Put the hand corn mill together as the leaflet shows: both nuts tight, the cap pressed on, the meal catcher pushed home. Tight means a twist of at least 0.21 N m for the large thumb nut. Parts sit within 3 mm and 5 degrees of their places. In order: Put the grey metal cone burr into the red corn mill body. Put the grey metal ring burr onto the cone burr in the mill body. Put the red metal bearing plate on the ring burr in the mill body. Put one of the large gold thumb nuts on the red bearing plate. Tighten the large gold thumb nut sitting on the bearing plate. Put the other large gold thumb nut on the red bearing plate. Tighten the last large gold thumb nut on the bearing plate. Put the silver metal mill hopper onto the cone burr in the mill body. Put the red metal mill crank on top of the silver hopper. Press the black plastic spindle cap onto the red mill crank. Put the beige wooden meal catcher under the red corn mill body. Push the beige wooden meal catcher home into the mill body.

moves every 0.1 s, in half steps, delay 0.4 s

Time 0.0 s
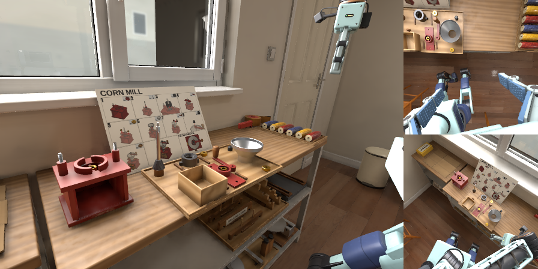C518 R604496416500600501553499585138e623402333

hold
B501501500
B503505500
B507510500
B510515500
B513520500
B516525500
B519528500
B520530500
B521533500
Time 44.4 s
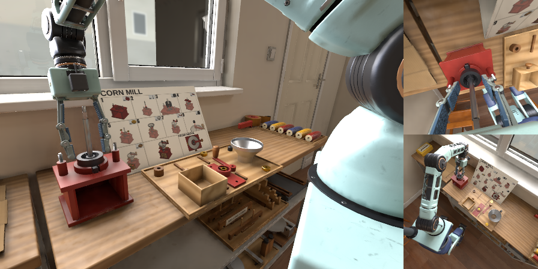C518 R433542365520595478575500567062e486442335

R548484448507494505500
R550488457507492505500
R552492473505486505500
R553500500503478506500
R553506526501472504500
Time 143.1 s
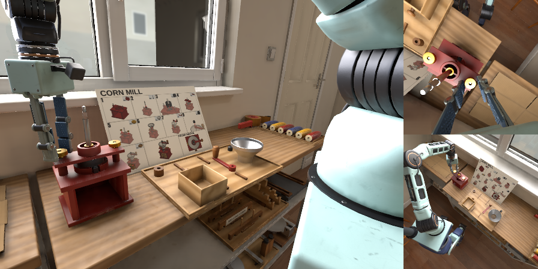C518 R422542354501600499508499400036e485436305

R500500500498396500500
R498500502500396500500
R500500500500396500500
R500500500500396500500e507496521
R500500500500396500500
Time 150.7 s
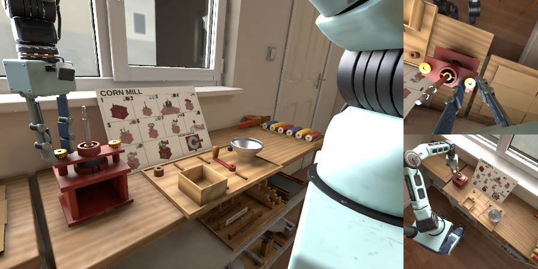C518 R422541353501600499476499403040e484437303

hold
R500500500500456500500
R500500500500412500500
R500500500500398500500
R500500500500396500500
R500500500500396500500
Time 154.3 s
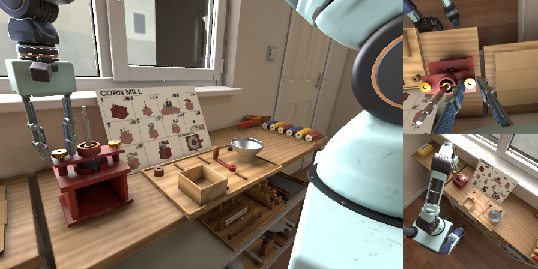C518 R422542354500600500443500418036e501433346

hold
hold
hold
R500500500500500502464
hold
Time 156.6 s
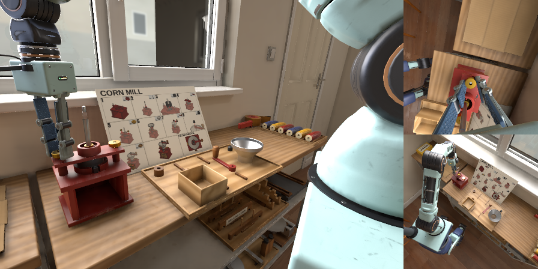C518 R421542354500600500414500551028e497430335

R498498498502604502500
R498498498502604502500
R498498498502604502500
R498498498502602500500
R498498498500602500500
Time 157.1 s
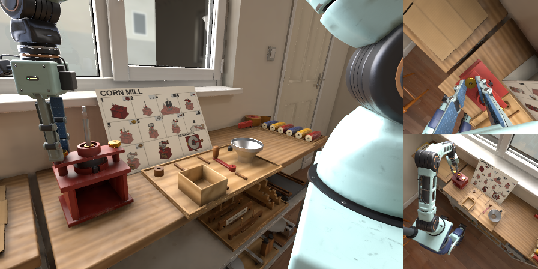C518 R422542355500600501495499600028e494430328

R498498500500604500500
R498498500502604500500
R498498500502606500500e488504463
R498498500502604500500
R500498500502602500500
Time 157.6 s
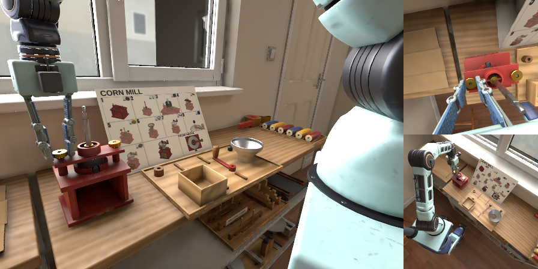C518 R422542355501600501574499567028e492430322

R500498500502604500500
R500498500502604500500
R500498500502602500500
R500498498502602502500
R500498500502604502500
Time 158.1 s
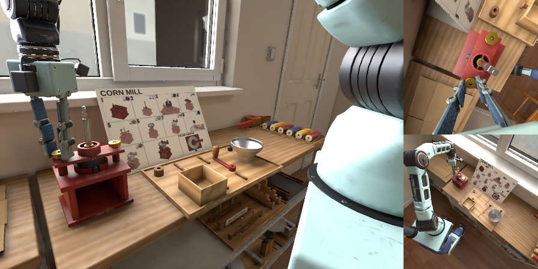C518 R423542354501600500593499464028e489432313

R500498500502604500500
R500498500502604500500
R500496498502596500500
R500496498502558500500
R500496498500520500500
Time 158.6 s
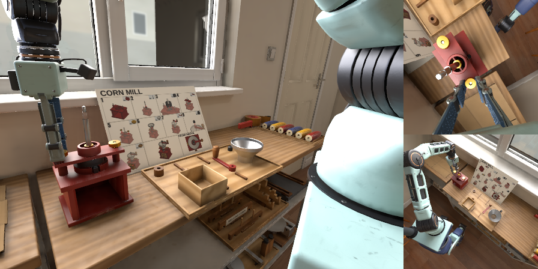C518 R422542354501600499521499402028e485435306

hold
hold
R500496498500498500514
R500496498500498500508
hold
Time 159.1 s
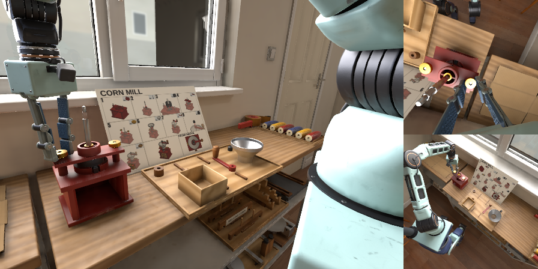C518 R422542354501600499475499403028e484437303

hold
hold
hold
hold
hold
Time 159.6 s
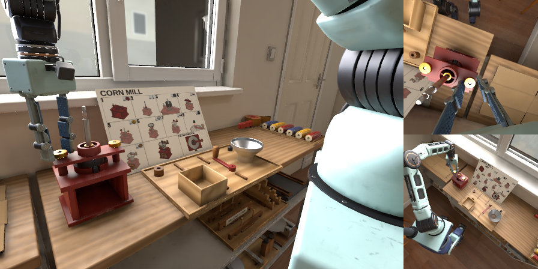C518 R422541353501600499476499403036e484437303

R502500500500456500500
R502500500500412500500
R500500502500398500500
R498500502500396500500e509490521
R500500500500396500500
R500500500500396500500
R500498502500396500500
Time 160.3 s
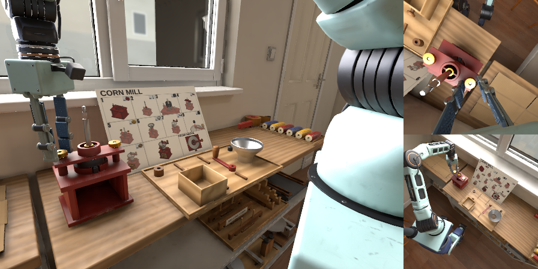C518 R423542354501600500518499402036e486435307

R500500500498398500500
R500500498498396500500
R500498500500398500500
R500500500500396500500
R500500500500396498500
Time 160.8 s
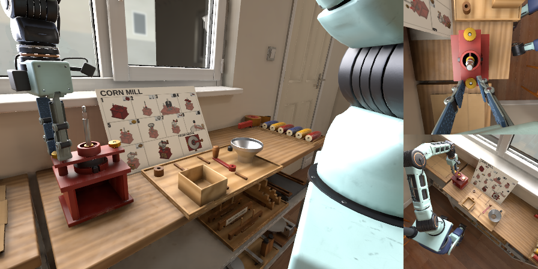C518 R423542354501600501592499461036e489432313

R500500500500398498500
R500498500500396500500
R500500500498398500500
R500500500498396500500
R500502500500396500500
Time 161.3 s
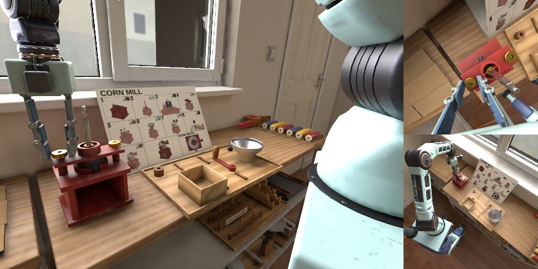C518 R422542355501600502583498556036e492430321

R500500500500396500500
R500500500500396498500
R500500502500398498500
R500502500500396500500
R500500498498396500500
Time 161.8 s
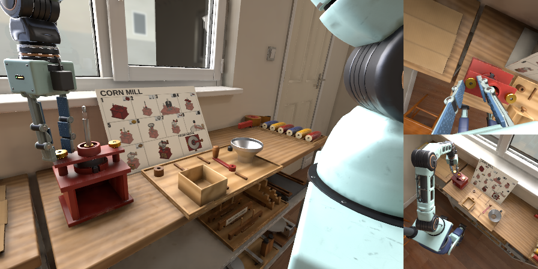C518 R422542355499600501499499600036e495429328

R500500498498398500500
R500500500500398500500e507504519
R502500502500396500500
R500500500500396500500
R500500500500396500500
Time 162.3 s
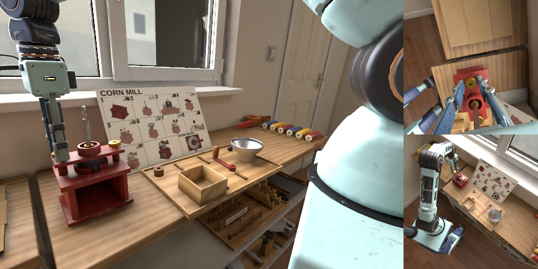C518 R421542354500600500422499562036e497430335

R500500500500398500500
R500500500500396500500
R498502500500404500500
R498500500500440500500
hold
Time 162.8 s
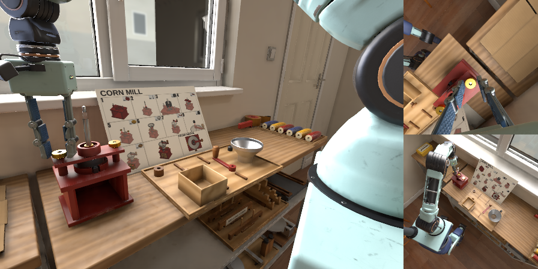C518 R422542353500600500409500459036e500432343

hold
hold
R500502500500500498464
hold
R500500500
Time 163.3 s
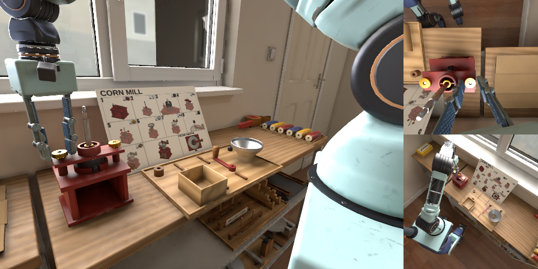C518 R422542354500600500444500417036e501433346

hold
hold
hold
hold
hold
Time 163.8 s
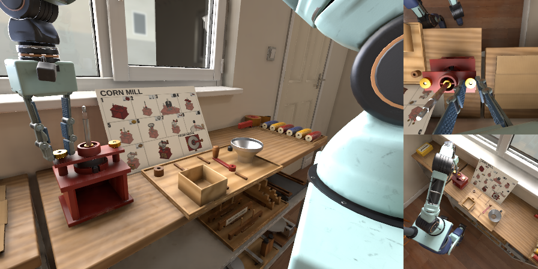C518 R422542354501600500444500417029e500434346

R500500498500544502500
R500500498500588502500
R500500498500602500500
R500500498500604500500
R498500498500604500500
R498498498500604500500
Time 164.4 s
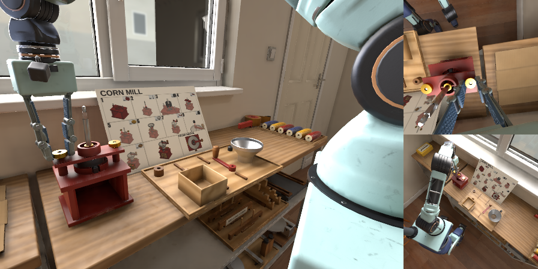C518 R422542354500600500421500439028e500432344

R498498498500604502500
R498498498500602502500
R498498498500604500500
R497498496500606500500
R497498496502604500500
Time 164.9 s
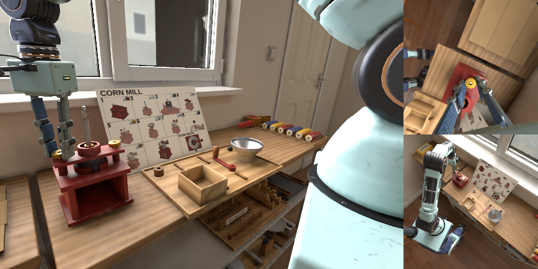C518 R421542354500600500406500533028e498430337

R497498496502602500500
R498498498500602502500
R498498498500604502500
R498498498502604502500
R498498498502604500500
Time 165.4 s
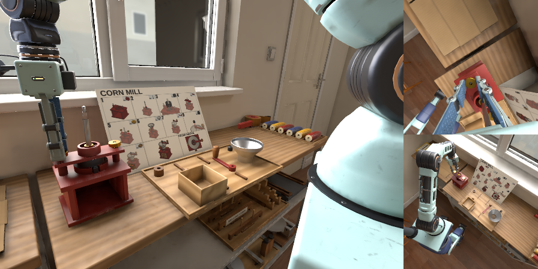C518 R422542355500600501475499597028e495430330

R498498498502604500500e486502466
R498498498502604502500
R498498498502604502500
R498498498500604500500
R498498498500604500500
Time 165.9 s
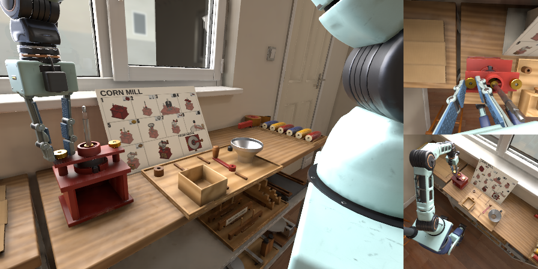C518 R422542355501600501560499580028e493430324

R498498498500604500500
R500498500502604500500
R500498500502602500500
R500498500500602500500
R500498500500606500500
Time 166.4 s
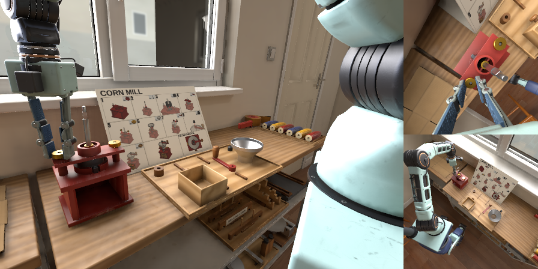C518 R423542355501600500599499483028e489431315

R500498500502604500500
R500498500502604500500
R500496500502602500500e487516468
R500496500502596500500
R500496500502560500500
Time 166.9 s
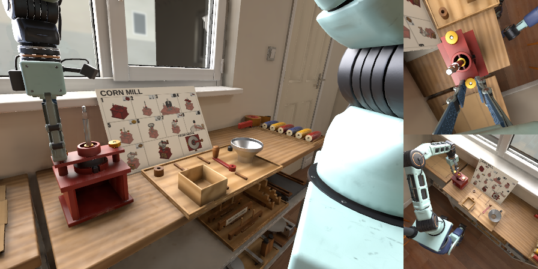C518 R423542354501600499549499413028e487434309

hold
hold
hold
R500496500500500502515
R500496500500500502508
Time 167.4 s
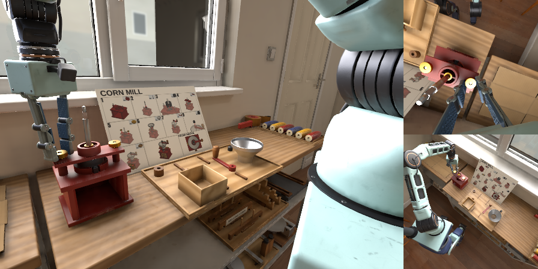C518 R422542354501600499476499403028e484437302

hold
hold
hold
hold
hold
hold
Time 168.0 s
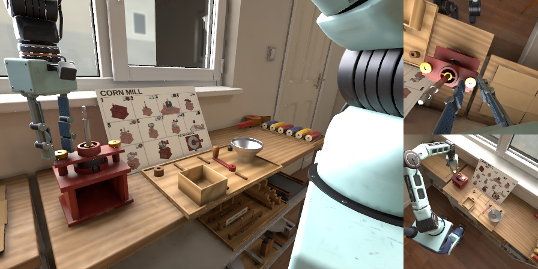C518 R422541354500600499476499403037e484437302

R500500500500456498500
R500502500500412498500
R500500500500396500500
R500500500500398500500
R500498500500398500500
R500500500500398500500
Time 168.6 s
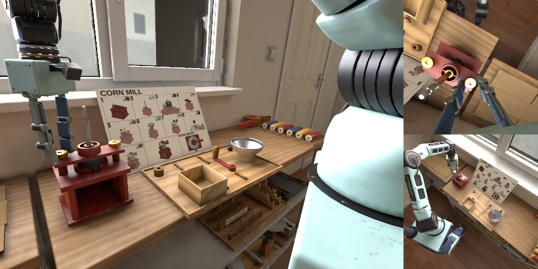C518 R422542354501600499509499400036e485436305

R500498500498398500500
R500500500498398500500
R500500500500396500500
R500500500500396500500
R500500500500396500500
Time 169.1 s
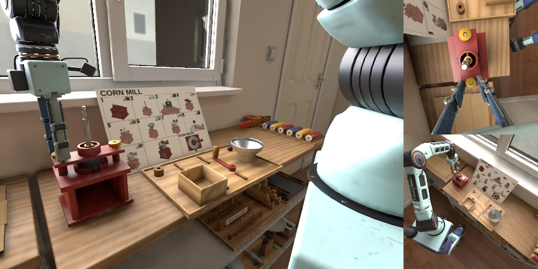C518 R423542354501600501588499452036e488432312

R500500500500396500500
R500500498500398498500e507498521
R500500500500398498500
R500502500498396500500
R500500500498396500500
